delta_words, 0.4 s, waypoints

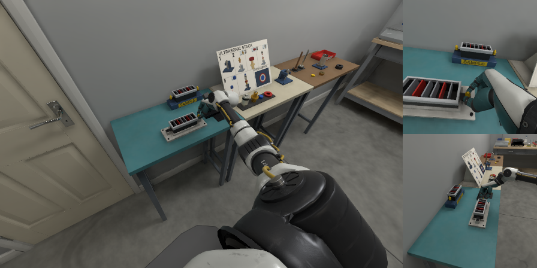R -11 600 693, -47 88 -11, -28 -3 96, 2, tips 16 36 124, 16 60 125, 7 45 63, -10 43 55, -22 42 51. Base. Head -41 47. Camera 653, 0 73 68, 100 0 0

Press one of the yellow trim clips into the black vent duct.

R up 4 tipaway 0 close 1t500508497i501493498m500500500r500500500l501500500
